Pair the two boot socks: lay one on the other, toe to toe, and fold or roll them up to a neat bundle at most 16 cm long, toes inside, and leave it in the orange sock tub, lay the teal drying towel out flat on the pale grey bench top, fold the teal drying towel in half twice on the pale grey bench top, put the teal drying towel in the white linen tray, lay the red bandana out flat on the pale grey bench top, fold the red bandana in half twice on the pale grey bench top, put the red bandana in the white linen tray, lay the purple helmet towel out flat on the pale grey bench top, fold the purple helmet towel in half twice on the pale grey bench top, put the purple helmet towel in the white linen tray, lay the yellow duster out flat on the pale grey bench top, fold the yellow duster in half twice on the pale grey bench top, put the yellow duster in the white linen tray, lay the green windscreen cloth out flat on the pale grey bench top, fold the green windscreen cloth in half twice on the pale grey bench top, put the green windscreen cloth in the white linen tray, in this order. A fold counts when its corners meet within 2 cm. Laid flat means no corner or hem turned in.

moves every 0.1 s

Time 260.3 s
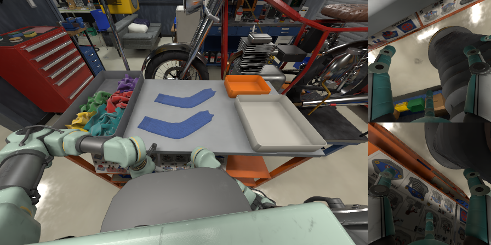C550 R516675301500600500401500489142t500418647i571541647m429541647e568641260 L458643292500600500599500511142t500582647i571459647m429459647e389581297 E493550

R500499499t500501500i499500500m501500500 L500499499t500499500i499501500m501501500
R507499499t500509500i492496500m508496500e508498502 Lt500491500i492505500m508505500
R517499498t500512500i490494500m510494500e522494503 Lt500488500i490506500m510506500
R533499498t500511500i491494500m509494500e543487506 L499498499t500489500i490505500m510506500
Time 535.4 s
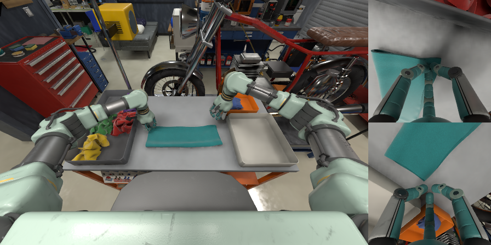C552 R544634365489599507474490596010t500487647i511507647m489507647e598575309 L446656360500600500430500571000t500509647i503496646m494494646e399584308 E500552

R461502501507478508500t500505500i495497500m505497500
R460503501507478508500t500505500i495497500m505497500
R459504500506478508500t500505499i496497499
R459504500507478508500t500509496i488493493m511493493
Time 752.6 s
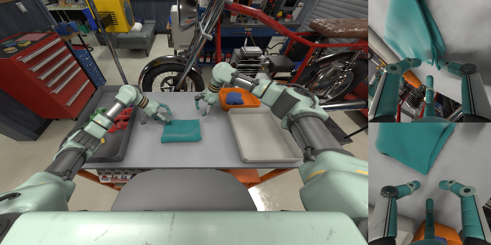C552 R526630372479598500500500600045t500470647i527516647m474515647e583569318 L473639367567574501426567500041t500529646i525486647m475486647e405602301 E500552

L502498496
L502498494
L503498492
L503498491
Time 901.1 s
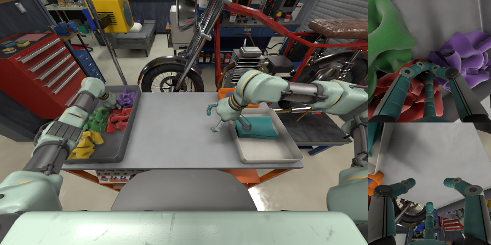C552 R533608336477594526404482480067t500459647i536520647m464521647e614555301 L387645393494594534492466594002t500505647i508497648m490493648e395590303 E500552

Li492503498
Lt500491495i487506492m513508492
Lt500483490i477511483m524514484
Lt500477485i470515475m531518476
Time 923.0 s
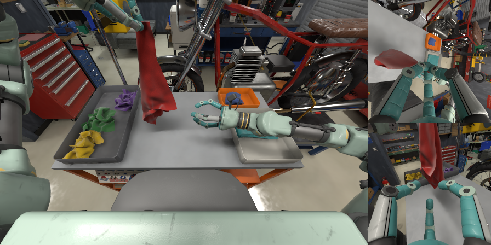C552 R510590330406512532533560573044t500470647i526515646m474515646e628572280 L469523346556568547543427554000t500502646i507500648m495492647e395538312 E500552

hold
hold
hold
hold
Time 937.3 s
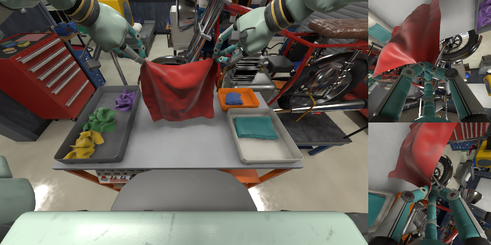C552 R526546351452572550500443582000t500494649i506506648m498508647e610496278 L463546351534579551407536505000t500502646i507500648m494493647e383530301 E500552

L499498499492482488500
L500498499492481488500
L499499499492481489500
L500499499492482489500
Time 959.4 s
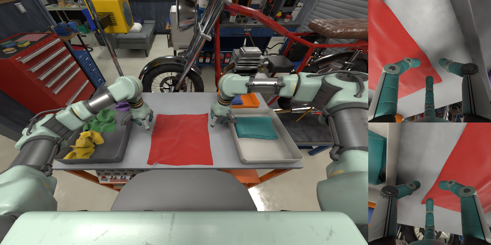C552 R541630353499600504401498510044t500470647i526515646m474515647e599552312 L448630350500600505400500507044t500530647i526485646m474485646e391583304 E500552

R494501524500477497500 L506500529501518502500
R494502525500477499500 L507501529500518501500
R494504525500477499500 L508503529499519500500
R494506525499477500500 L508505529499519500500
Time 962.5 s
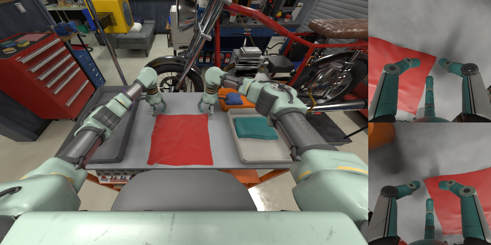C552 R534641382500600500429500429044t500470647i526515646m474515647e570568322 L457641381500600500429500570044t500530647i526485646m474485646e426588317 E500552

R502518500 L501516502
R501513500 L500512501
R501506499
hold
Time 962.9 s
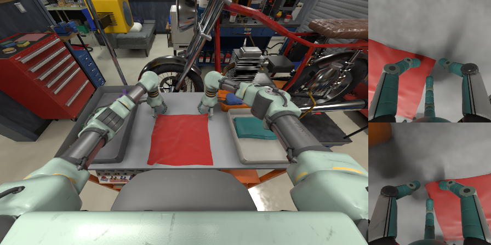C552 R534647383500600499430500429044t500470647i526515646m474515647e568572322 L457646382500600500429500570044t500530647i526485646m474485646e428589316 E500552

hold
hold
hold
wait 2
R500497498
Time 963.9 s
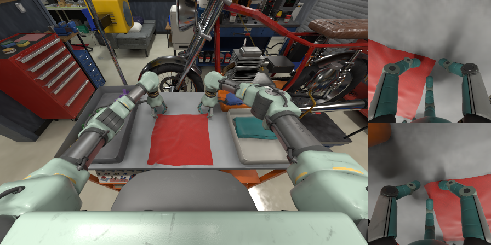C552 R534647382500600500430500429044t500470647i526515646m474515647e568572322 L457647382500600501429500570044t500530647i526485646m474485646e428589317 E500552

R500509497 L500509497
R499510498 L500509498
R499507498 L500506498
hold
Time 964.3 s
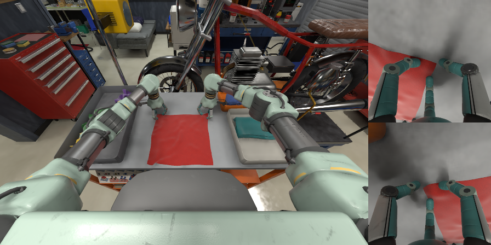C552 R534650383500600500430500429043t500470647i526515646m475515646e567574322 L457650382500600501429500570044t500530647i526485646m474485646e428591316 E500552

hold
Ri501500501m498500501
Li501500501m499499501
Ri501501501
Rt500505500i497498501m503498501 Lt500495500i497502501m503502501
Li496502500m504502500
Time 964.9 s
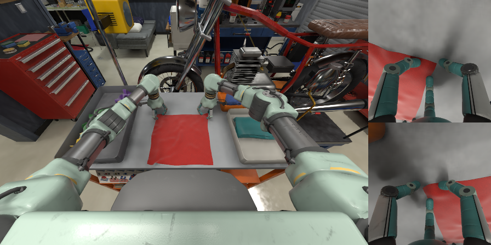C552 R534650383500600500430499429043t500470646i526514646m475515646e567574322 L457650382500600501429500570044t500530647i526485646m474485646e429590317 E500552

Rt500505500i496498500m503498500 L500501498t500495500i496502500m504503500
Rt500505500i496498500m504497500 Lt500495500i496503500m505503500
Rt500505500i496498500m504497500 Lt500495500i496502500
Rt500505500 Lt500495500i496502500m505503500
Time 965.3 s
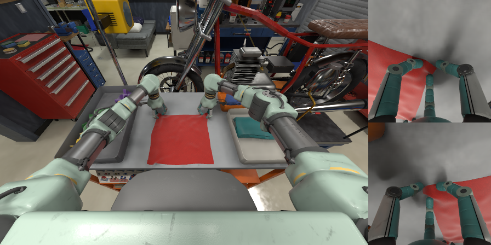C552 R534650383499600500430499429031t500478646i520511646m479512646e567574322 L457650382501600501429500570031t500522647i521488646m478487647e429590317 E500552

Rt500505500i497498500m504498500 Lt500495500i496502500m505503500
Rt500505500i497498500m504498500 Lt500495500i496502500m505503500
Rt500505500i497498500m499500500 Lt500495500i496502500m501500499
Rt500505500i497498500m499500500 Lt500495500i496503500m500500499
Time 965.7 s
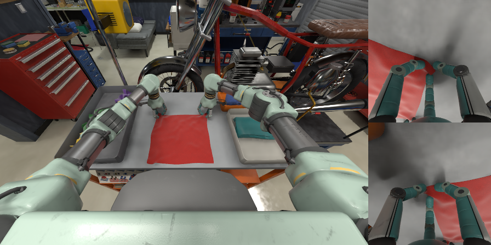C552 R533650383499600500430499429024t500483646i517510646m480512647e567574322 L458650382501600501429500570024t500517647i517490647m480488647e429590317 E500552

Rt500505500i497498500 Lt500495500i496503500
Rt500505500i497499500 Lt500495500i496502500
Rt500505500i497499500 Lt500495500i496502500
Rt500505500i497498500m499500500 Lt500495500i496502500m500501500
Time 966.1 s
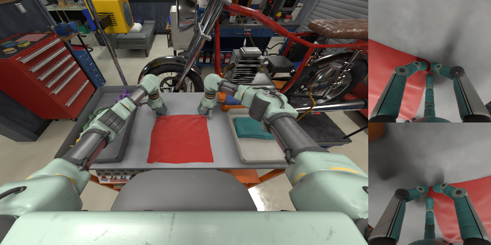C552 R534650383499600500430499429018t500490646i514508646m479513646e567574322 L457650382501600501429500570016t500510647i512493646m479488647e429591317 E500552

Rt500505500 Lt500495500i496502500
Rt500505500i497498500 Lt500495500i496502500
Rt500505500i497498500m499500500 Lt500495500i496502500
Rt500506499i496497500 Lt500494500i496503500
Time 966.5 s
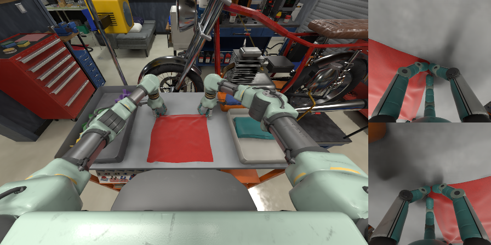C552 R534650383500600500430500429015t500494647i512508647m478514646e567574322 L457650382500600501429500570011t500506647i508494647m479488647e428590317 E500552

Rt500506499i496497500 Lt500495497i495504497m505503498
Rt500505498i495496498m504497499 Lt500487492i484510490m516509493
Rt500513493i485490491m515491494 Lt500479486i475516481m525514486
Rt500520486i476485482m525485487 Lt500477485i473517478m524514485
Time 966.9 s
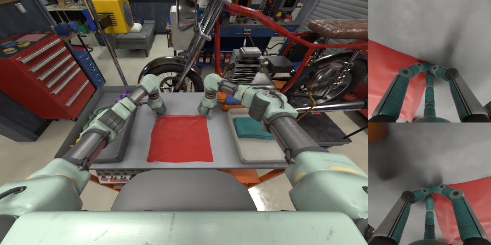C552 R534650383500600500430500429012t500496647i510508647m479512646e566574322 L457650382500600501429500570004t500504647i507494647m486492644e429590317 E500552

Rt500522485i474483480m524486486 Lm519511488
Ri474482480m515491490 Li473517479
Rm511493493
Ri480484484 Li475516480
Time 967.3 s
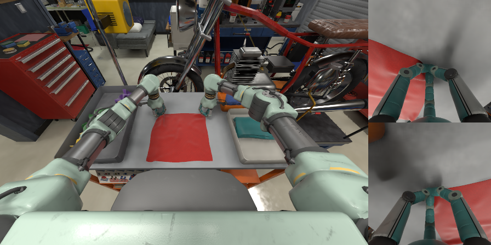C552 R534650383500600500430500429000t500500645i504507644m492505640e567574322 L457650382500600501429500570000t500502646i505496645m489493643e429591317 E500552

hold
Rt500497502i505499503m489505507
R500497497501500500500t500500502i501496502m494502506 L500497497501500500500
R500493495502500500500 L501493495502500500500
R500490493504500500500i498495501m501499502 L501488493503500500500
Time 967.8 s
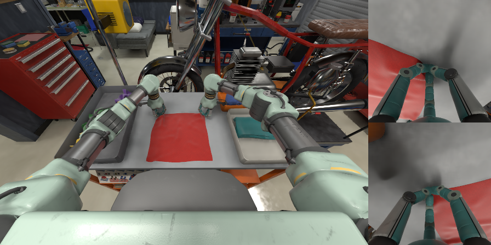C552 R534649382500600500430500429002t500498647i507506647m486508646e568573322 L457650382500600501429499570000t500502646i505496645m489493643e428591316 E500552

R499486492504500500500i496495499m503498500 L502484492504500500500
R498483491504500500500i494495499m504498500e514488500 L502483491504500500500e491505496
R498482492504500500500i494495498m504498500 L502484491504500500500
R499487493i494495498m504498500 L501488493503500500500
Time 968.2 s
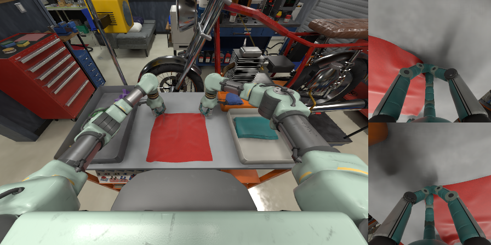C552 R533645380500600505430504429000t500497648i506505649m489506647e574569321 L458645380500600506429496570000t500502646i505496645m489493643e423592314 E500552

Rt500499498i498497498m505497500
R500496497501500500500m505497499
R500498499m506497499
Rt500505497i494496496m505498497
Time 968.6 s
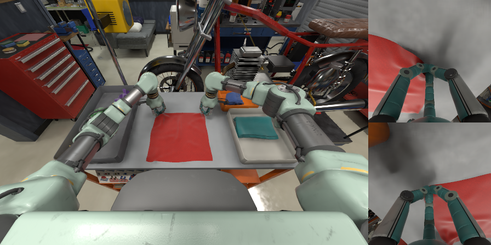C552 R533643379500600507430505429000t500494648i506503648m491504648e576568321 L458643379500600507429495570000t500502646i505496645m489493643e422593314 E500552

Rt500513492i483490488m515493490
Rt500520488i476486481m523488483
Rt500522485i473484477m526486479
R498498498499500500500t500512491i483490485m517491487 L500498498
R496498497497500500500t500489499i505502497m496503497
R494497497496500500500t500475501i523513500m480512501
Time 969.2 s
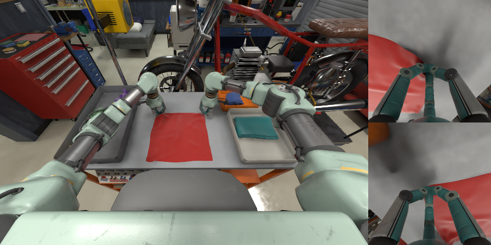C552 R533643379500600506430504429000t500494645i505503645m492503645e575568321 L458643379500600507429495570000t500502646i505496645m489493643e422593314 E500552

R493497497496500500500t500472501i525514501m478514501
R493497497496500500500t500479501m481512502
R493497497496500500500
hold
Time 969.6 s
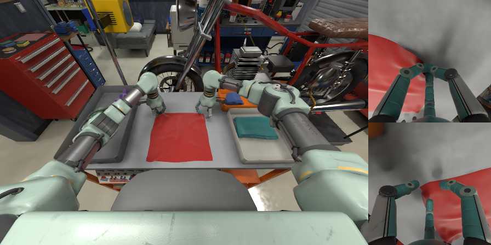C552 R530643379500600501430501429050t500466647i528516646m471517646e571568322 L458643379500600507429495570000t500502646i505496645m489493643e422593314 E500552

Ri502501500
hold
hold
R496501500t500501500i499500500
R492504501t500506499i492495498m507496499
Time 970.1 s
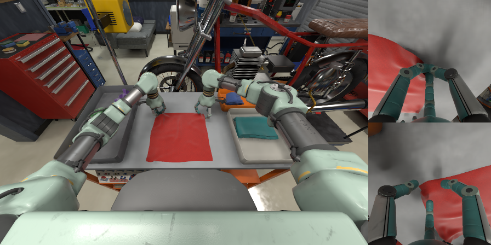C552 R530642379500600500430500429053t500466647i530517647m470518646e570568322 L458643379500600507429495570000t500502646i505496645m489493643e422593314 E500552

R488506502t500503500i497498500m502499500
R486506502t500505498i493496498m506496498
R487506502t500513496i485491494m515491494
R487506501t500499501i502501501m500500501
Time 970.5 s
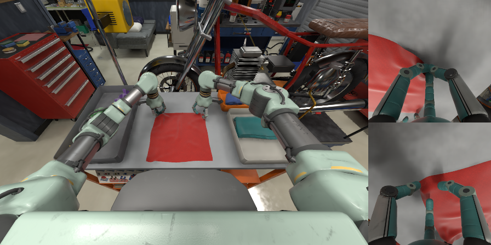C552 R526645380500600499430500429036t500473645i521512644m477513644e565570323 L458643379500600507429495570000t500502646i505496645m489493643e422593314 E500552

hold
hold
hold
hold
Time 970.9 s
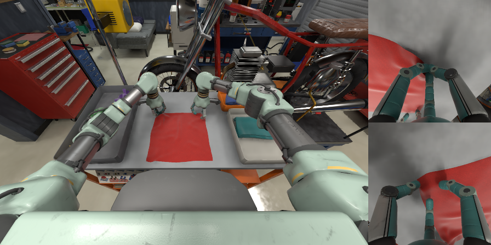C552 R524646380500600499430500429045t500469647i526515647m474515647e562571323 L458643379500600507429495570000t500502646i505496645m489493643e422593314 E500552

hold
R500502498
R501506498
R500509498
R500509498
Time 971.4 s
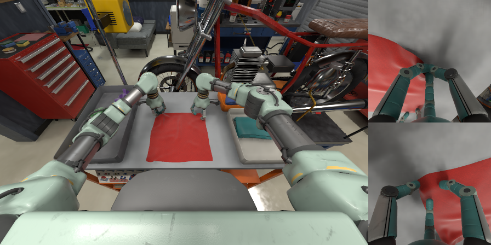C552 R524648380500600500430500429045t500469647i527515647m474515647e562572323 L458643379500600507429495570000t500502646i505496645m489493643e422593314 E500552

R500506498
R500503498
hold
Rm499501500
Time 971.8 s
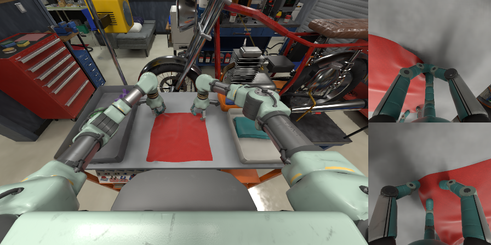C552 R523649381500600500430500429045t500469647i527515647m474515646e561573323 L458643379500600507429495570000t500502646i505496645m489493643e422593314 E500552

hold
hold
Rt500505500i496498500m503498500
hold
Rt500505500i496498500
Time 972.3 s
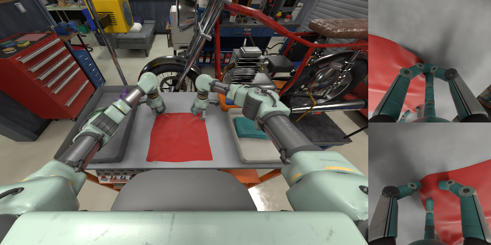C552 R523649381500600500430500429042t500472647i526514646m475515646e561573323 L458643379500600507429495570000t500502646i505496645m489493643e422593314 E500552

Rt500505500i496498500m503498500
Rt500504500i496498500m503498500
Rt500504500
Rt500504501i497498501m503498501
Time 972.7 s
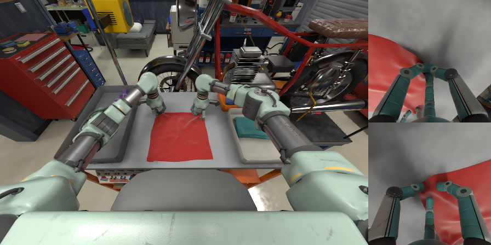C552 R523649381500600500430500429031t500478646i521512646m479512646e561573323 L458643379500600507429495570000t500502646i505496645m489493643e422593314 E500552

Rt500504501i497498501m503498501
Rt500504501i497498501m503498501
Rt500505500i496498500m504498500
Rt500505500i496497500m505497500
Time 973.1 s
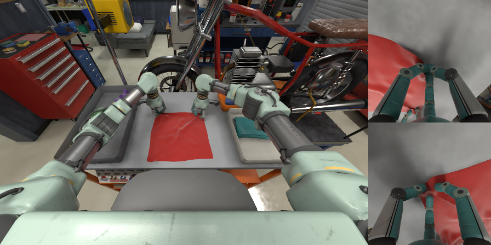C552 R523649381500600500430500429021t500484647i517510647m482510647e561573323 L458643379500600507429495570000t500502646i505496645m489493643e422593314 E500552

Rt500505500i496497500
Rt500505500i496497500m504497500
Rt500505500i496497500m504497500
Rt500505500i496497500m505497500
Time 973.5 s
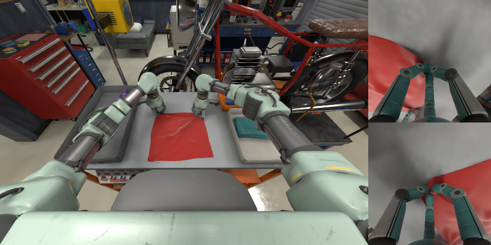C552 R523649381500600500430500429012t500489647i512507647m486508647e561573323 L458643379500600507429495570000t500502646i505496645m489493643e422593314 E500552

Rt500500499i495497500m505497500
R502503497t500499500i495497500m505497500
Ri495496499m505497499
Rt500502499i498498499m502499499
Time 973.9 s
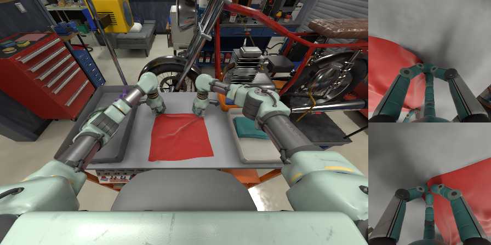C552 R523649381499600500430500429007t500488647i509505648m489506648e561573323 L458643379500600507429495570000t500502646i505496645m489493643e422593314 E500552

R503500498501499499500t500511494i487493492m513493492 L500497500501501500500
R504496500503498499500t500519489i478487484m522488484 L500496503503502500500
R505488501507496499500t500523486i473484478m527485479 L499492505506504501500
R506480502510494500500t500522487i474483479 L499489506508506501500
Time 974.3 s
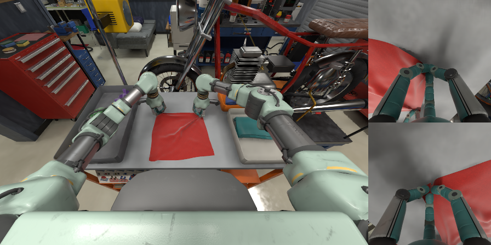C552 R524647381500600504432503427003t500491646i508507647m492504645e563572322 L458642380500599511431492572000t500502646i505496645m489493643e422593313 E500552

R505474500512493500500m525486481 L498485504509507502500
R502471497512493500500 L500483501509507501500
R500471494512494499500m524486482e522482498 L499482497509507501500
R500472492511494499500e520482498 L499481494509506501500
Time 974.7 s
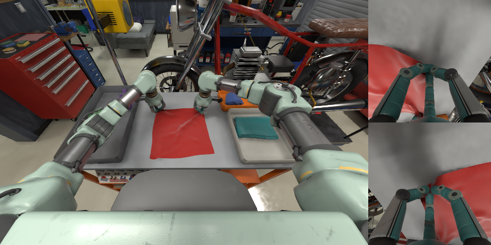C552 R524639381500598518438514423003t500491646i507507647m492504645e572567322 L457638381500598521437484576000t500502646i505496645m489493643e418593312 E500552

R500473489511495499500 L499480490508505501500
R501475487510495499500 L500479488508504501500
R501479486508496499500 L500482487507504501500
R502483488506497500500 L500484488505503501500
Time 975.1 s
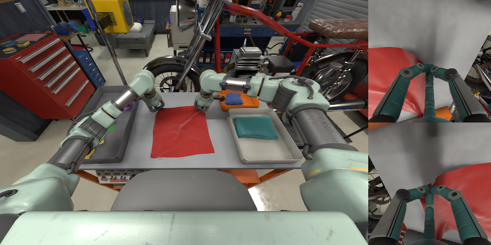C552 R525632378500596528442523422003t500491646i507507647m492504645e580561320 L457632379500596530441476577000t500502646i505496645m489493643e412593310 E500552

R501489492504498500500 L500490491503502501500
hold
R500497498
hold
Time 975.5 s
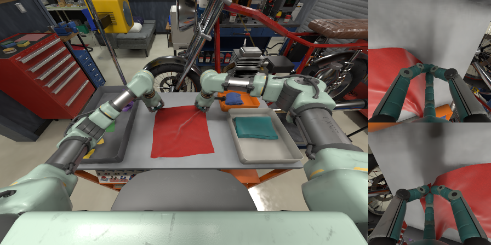C552 R525630377500595531443525422003t500491646i507507647m492504645e582560320 L457630377500595531442474577000t500502646i505496645m489493643e410593309 E500552

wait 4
L500498499
hold
hold
L501498499
hold
hold
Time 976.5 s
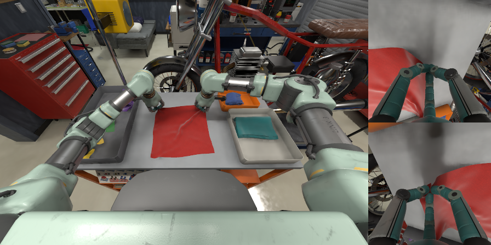C552 R525630377500595531443525422003t500491646i507507647m492504645e582560320 L457630377500595531442475578000t500502646i505496645m489493643e410593309 E500552

hold
R501496501501499500500 L500494502501501500500
R501492504502499499500 L500490506503501500500
R501487508504498499500 L500483512504502500500
R501484511505497499500 L500478516505502501500
